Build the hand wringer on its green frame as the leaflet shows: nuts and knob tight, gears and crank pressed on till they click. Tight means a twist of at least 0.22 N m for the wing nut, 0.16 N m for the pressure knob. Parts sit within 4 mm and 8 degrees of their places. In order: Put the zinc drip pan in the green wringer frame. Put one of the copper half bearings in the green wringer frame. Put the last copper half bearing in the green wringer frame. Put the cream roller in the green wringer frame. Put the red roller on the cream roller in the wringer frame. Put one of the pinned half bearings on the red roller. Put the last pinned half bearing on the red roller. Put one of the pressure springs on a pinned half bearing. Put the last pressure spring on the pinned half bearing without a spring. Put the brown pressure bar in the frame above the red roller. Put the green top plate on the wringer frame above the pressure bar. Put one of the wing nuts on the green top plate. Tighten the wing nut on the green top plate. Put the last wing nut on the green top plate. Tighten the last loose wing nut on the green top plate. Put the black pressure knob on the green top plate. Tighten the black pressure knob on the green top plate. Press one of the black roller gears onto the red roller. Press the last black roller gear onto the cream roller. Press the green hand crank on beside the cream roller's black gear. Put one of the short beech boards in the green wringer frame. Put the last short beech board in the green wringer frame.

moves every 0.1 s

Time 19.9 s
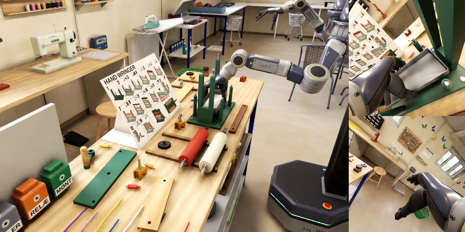C528 R650570718461591517417458536096t515488623i521606624m504606625r487607622l472604602e751585709 L547632542505600496591494459079t517500625i521406625m503406626r488406621l473409609e637588499

L502526500e502510505
L501513500e501506503
L498504499e498501502
L497500498
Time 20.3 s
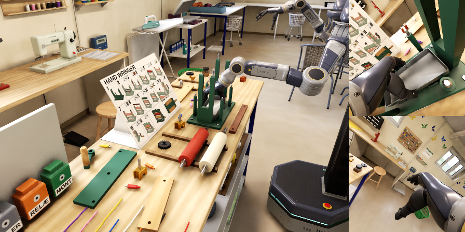C528 R650570718461591517417458536096t515488623i521606624m504606625r487607622l472604602e751585709 L546638542505600496591493459079t517500624i521406625m503406625r488406621l473409609e638591501

L499500498500500503500t499460496m500511499
L501501499500500505500
L502502500500499504500
L503503501500499503500
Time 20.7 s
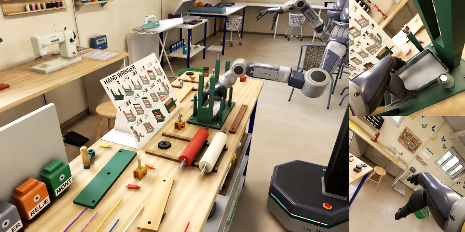C528 R650570718461591517417458536096t515488623i521606624m504606625r487607622l472604602e751585709 L546639542500600496591498459079t515500624i522406625m503406625r488406621l473409609e640593500

Lt501459495r500506501
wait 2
Lt500479500i500511501m500506500r500503500
L501499500t500501500i500501500m500501500r500500499
Lt500501500i500498500m500498500r500498500l500498499
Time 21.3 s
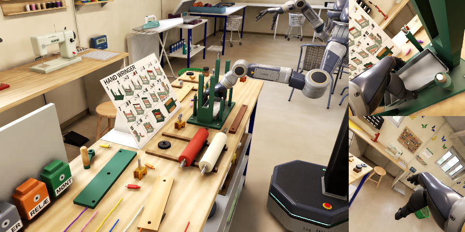C528 R650570718461591517417458536096t515488623i521606624m504606625r487607622l472604602e751585709 L546639542499600496591499459082t516503624i522406625m503406626r487406621l473409609e641594500

Lt500502500i500497500m500497500r500497500l500497499
Lt500502500i500496500m500496500r500496500l500496498
Lt500505500i500493500m500492500r500492500l500491496
L501500500t500509499m500491500l499488494
Li500494499r500493500
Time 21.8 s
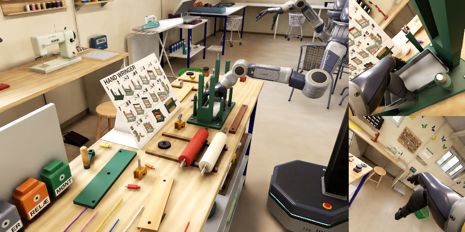C528 R650570718461591517417458536096t515488623i521606624m504606625r487607622l472604602e751585709 L546639542499600496591499460096t515509624i522397625m503397626r487397622l473402606e641594500

Lt500503499m501497500r500496500
Ll499496498
hold
hold
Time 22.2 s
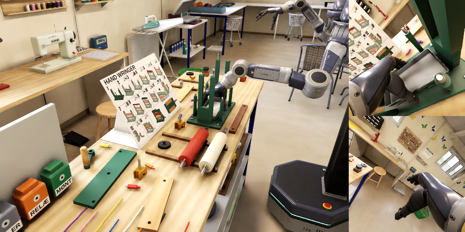C528 R650570718461591517417458536096t515488623i521606624m504606625r487607622l472604602e751585709 L546639542499600496591499460096t516512623i522395625m504394626r487393622l472396603e641594500

L501492499
L501478499
L500467501
L498464505501500500500
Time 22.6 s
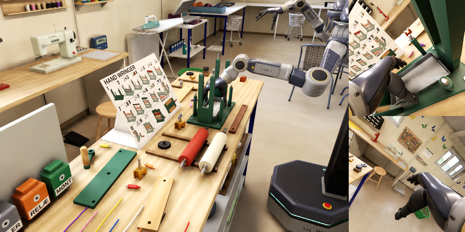C528 R650570718461591517417458536096t515488623i521606624m504606625r487607622l472604602e751585709 L546631542499600496591499460096t516512623i522395625m504394626r487393622l472396602e639591499

L492466515501501500500e483480505
L485472528501501499500e474477515
L479476537501501499500e469478525
L477477541502502499500e470480530
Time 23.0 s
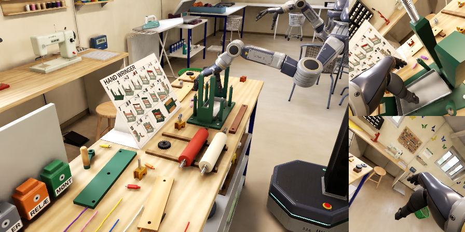C528 R650570718461591517417458536096t515488623i521606624m504606625r487607622l472604602e751585709 L540618554500600497591499458096t515512623i522395625m504394626r487393622l472396602e629582505

L478477541502502499500e472479533
L480477541502501500500
L484478543502501500500
L490481545502502500500
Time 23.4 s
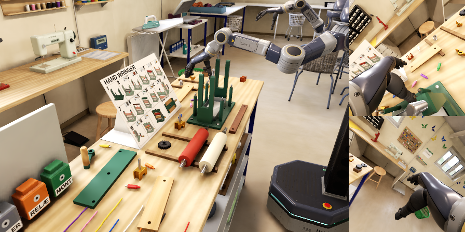C528 R650570718461591517417458536096t515488623i521606624m504606625r487607622l472604602e751585709 L530609573502600501590498456096t515512623i522395625m504394626r487393622l472396602e618573520

L499486547502502500500
L509490548503502499500
L517494547503502499500e495496519
L523497545502502500500e497498513
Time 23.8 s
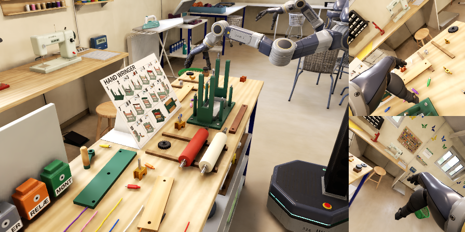C528 R650570719461591517417458536096t515488623i521606624m504606625r487607622l472604602e751585709 L533604594504600504588499453096t515512623i522395625m504394626r487393622l472396602e614569532

L526499544502502500500
L526500544503502499500
L526499544503502498500
L527499544502502498500e498499521
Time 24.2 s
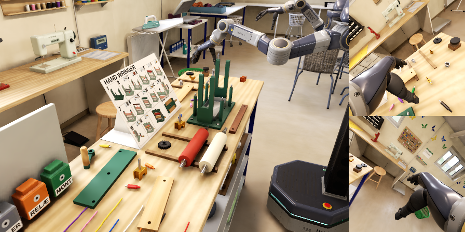C528 R650570719461591517417458536096t515488623i521606624m504606625r487607622l472604602e751585709 L544604615505600507587499450096t515512623i522395625m504394626r487393622l472396602e613571539

L527499544502502499500e498498522
L526499544502502499500e499499525
L528501542502502499500e500501524
L531503539503502499500e501503520
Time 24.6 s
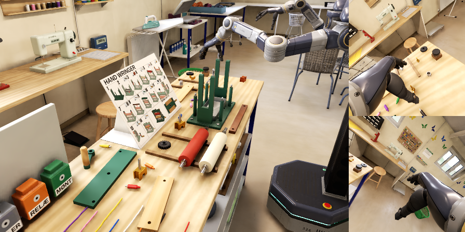C528 R650570719461591517417458536096t515488623i521606624m504606625r487607622l472604602e751585709 L556604635507599510585499448096t515512623i522395625m504394626r487393622l472396602e612570548

L536508534503502499500e502507515
L540512527502502499500e503510510
L543516520502502499500e504515504
L545519513502502499500e504516498
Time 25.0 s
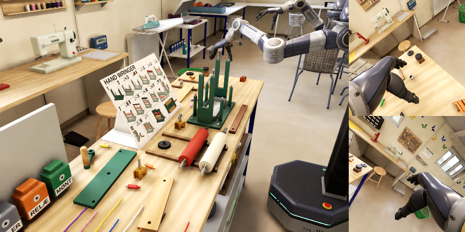C528 R650570719461591517417458536096t515488623i521606624m504606625r487607622l472604602e751585709 L573610648509599513584500445096t515512623i522395625m504394626r487393622l472396602e614575553

L546521508502502499500
L546522506502501499500
L547522505502501499500
L547522505502502499500e507518500
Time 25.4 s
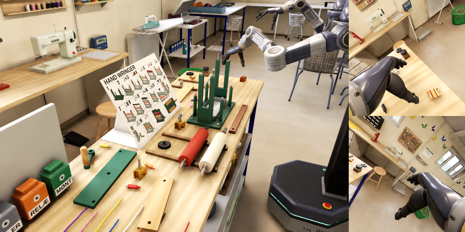C528 R650570719461591517417458536096t515488623i521606624m504606625r487607622l472604602e751585709 L594619652510598516583500444096t515512623i522395625m504394626r487393622l472396602e616584551

L540519505501502499500e505512501
L528514503501501499500
L517508501
L511506500500501499500
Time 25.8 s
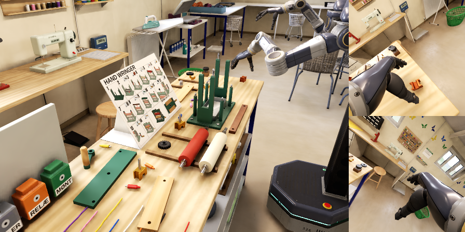C528 R650570719461591517417458536096t515488623i521606624m504606625r487607622l472604602e751585709 L607626654511598517582501442096t515512623i522395625m504394626r487393622l472396602e618588551

L507504500
L505504500
L503503499
hold
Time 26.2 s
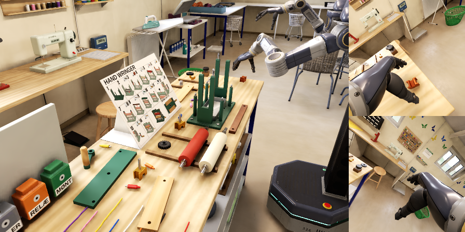C528 R650570719461591517417458536096t515488623i521606624m504606625r487607622l472604602e751585709 L609628655512598517581500442096t515512623i522395625m504394626r487393622l472396602e619590552

hold
hold
hold
L500499498
hold
L500499498
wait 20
Lt500487502i499508501m500507500r500508500l500505503
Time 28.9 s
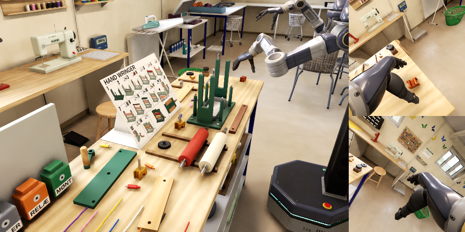C528 R650570719461591517417458536096t515488623i521606624m504606625r487607622l472604602e751585709 L609628654512598517581500442096t515512623i522395625m504394626r487393622l472396602e619590551

Lt500483502i499512501m500512500r500512500l500509505
Lt499485501r500511500l500509505
Lt499489500i500505499m500511500r500511500l500510504
Lt500489500i500507499m500511500r500512500l500511503
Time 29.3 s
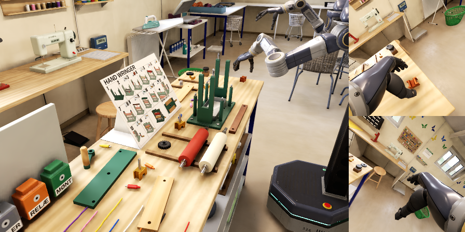C528 R650570719461591517417458536096t515488623i521606624m504606625r487607622l472604602e751585709 L609628654512598517581500442072t515494625i521408626m504407626r487407622l472407608e619590551

Lt500489500i500509500m500512500r500512500l500513501
Lt500496500i500509500m500512500r500511500
Lt500498500i500509500m500505500r500505500
Lt500498500i500503500m500504500r500504500
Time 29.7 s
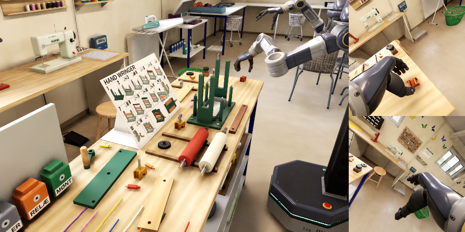C528 R650570719461591517417458536096t515488623i521606624m504606625r487607622l472604602e751585709 L609628654512598517581500442051t515486625i521419626m504421626r487421622l473421609e619590551

Lt500502500
Lt500496499i500502499m500503499r500501500
Lt500499500m500501500
L500506498t500495499m500501499
L500520498t500501500m500499500
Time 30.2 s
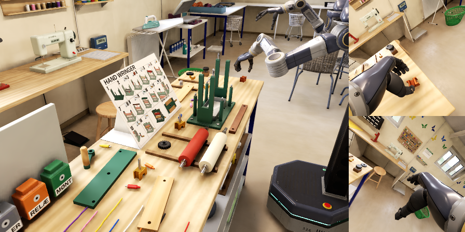C528 R650570719461591517417458536096t515488623i521606624m504606625r487607622l472604602e751585709 L609629654512598517581500442045t515483624i521423625m504423625r487422622l473420609e619590551

L499529498501499500500t500501500
L500528498e506511498
L500522498
L500515499
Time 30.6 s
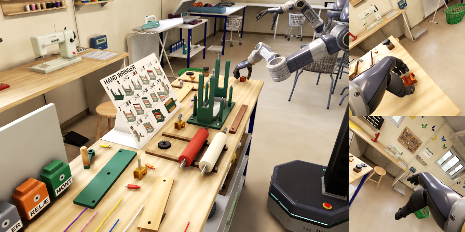C528 R650570719461591517417458536096t515488623i521606624m504606625r487607622l472604602e751585709 L608641654512598518582500442046t515484624i521423625m504423625r487422622l473420609e622595550

L501509499
hold
hold
hold
Lt500492500i500506500m500507500r500508500l500508500
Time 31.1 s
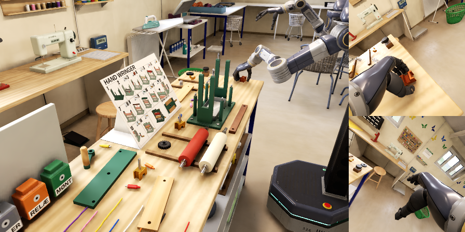C528 R650570719461591517417458536096t515488623i521606624m504606625r487607622l472604602e751585709 L608644654512598518582500442046t515484624i521423625m504422625r487422622l473420609e623597550

L501500499t500488500i500511500m500512500r500512500l500513500
Lt500488500i500511500m500512500r500512500
Lt500499500i501500500m499500500r500504500l500504500
Lt501495499i500501500m500500499r500504500l500503500
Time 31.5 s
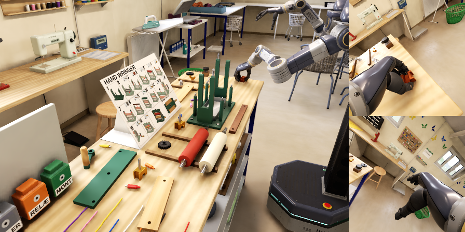C528 R650570719461591517417458536096t515488623i521606624m504606625r487607622l472604602e751585709 L609644654512598518582500442025t515474625i521433625m504433625r487434622l473433609e623597550

Lt501490497i500504499m500501499
Lt501485496i500508499m500505499r500501500l500501500
Lt501488497r500503499l500502500
Lm500504499
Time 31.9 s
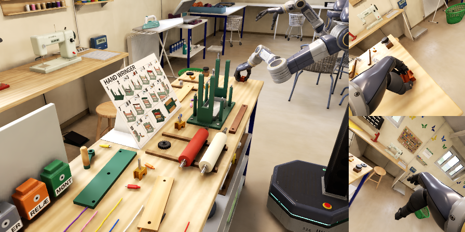C528 R650570719461591517417458536096t515488623i521606624m504606625r487607622l472604602e751585709 L609644654512598518582500442022t516470624i521433625m504433625r487435622l473434609e623597550

Li500507498m500504499l500502500
Lt500493499i500505499m500503500
Lt500493498
Lt500492498r500501500
hold
L501497499
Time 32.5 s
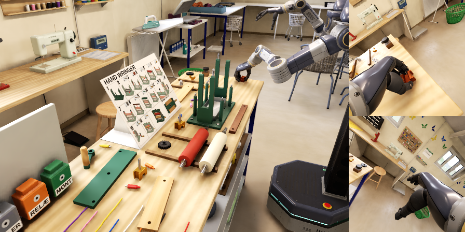C528 R650570719461591517417458536096t515488623i521606624m504606625r487607622l472604602e751585709 L608644654512598518582500442022t516471624i521434625m504434625r487436622l473436609e623597550

L501492499
L500485499500500500500
L500477499
L501471499e492486503
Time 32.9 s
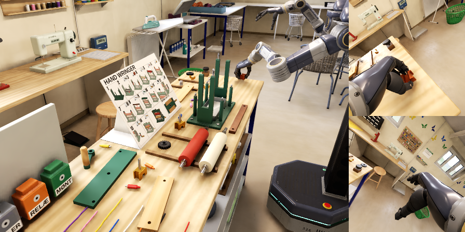C528 R650570719461591517417458536096t515488623i521606624m504606625r487607622l472604602e751585709 L608638654512598517582500442022t516471624i521434625m504434626r487436622l473436609e622595550

L501470499t500490497i499506498m500504498r501502499e492485503
L500476498t500488497e494488502
L500488498i499507498
Lr500501500
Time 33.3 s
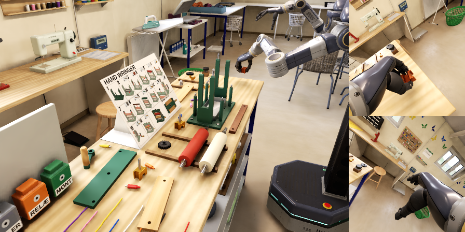C528 R650570719461591517417458536096t515488623i521606624m504606625r487607622l472604602e751585709 L609629654512598517582500442022t516471624i521434625m504434625r488437621l473436609e619590551

L501499499
hold
L497492492500498500500
L489479477500493500500
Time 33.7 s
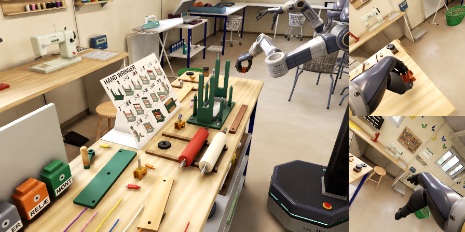C528 R650570719461591517417458536096t515488623i521606624m504606625r487607622l472604602e751585709 L608628653512598517582500443021t516471624i520434625m504434625r487436622l473436609e619589550

L483468466500489500500
L482465463500487500500e495487479
L482465463500487500500e495485480
L482466464500488500500e496486481
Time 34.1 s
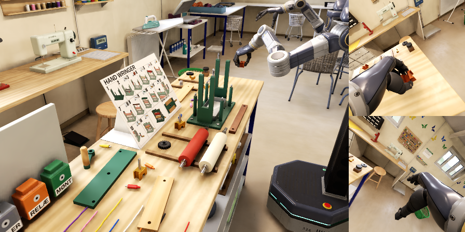C528 R650570718461591517417458536096t515488623i521606624m504606625r487607622l472604602e751585709 L600613638508598520591500460021t516471624i520434625m504434625r487436622l473436609e617585540

L482466464499488500500e496485482
L481465464499487500500e496483483
L481465463500487500500e498484483
L482466463500488500500e499484484
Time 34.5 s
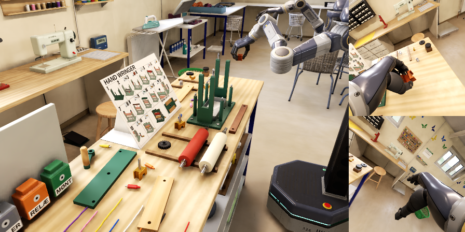C528 R650570719461591517417458536096t515488623i521606624m504606625r487607622l472604602e751585709 L591598622504598521598500478021t516471624i520434625m504434625r487436622l473436609e616578532

L482466464499488500500e498481485
L482466464499488500500
L482465464500487500500
L482465464500487500500
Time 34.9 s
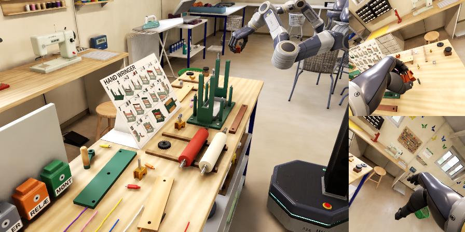C528 R650570719461591517417458536096t515488623i521606624m504606625r487607622l472604602e751585709 L583583606500598521600500497021t516471624i520434625m504434625r487436622l473436609e616571525

L482466464500488500500e501479487
L482467464500488500500e503473482
L481470462499487500500e505470479
Re499501501 L480475459499486500500e508470478
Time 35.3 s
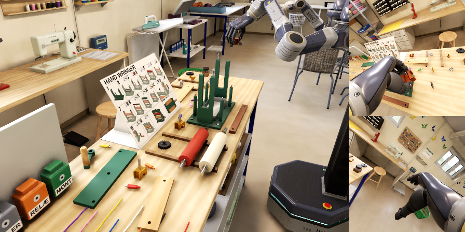C528 R650570718461591517417458536096t515488623i521606624m504606625r487607622l472604602e751585709 L574569590497598520599500516021t516471624i520434625m504434625r487436622l473436609e617559518

L479482457500484501500e511474477
L477489455500484501500t499488496m501505498e511485479
L477495454500484500500e509495484
L477501454500484500500e507500488
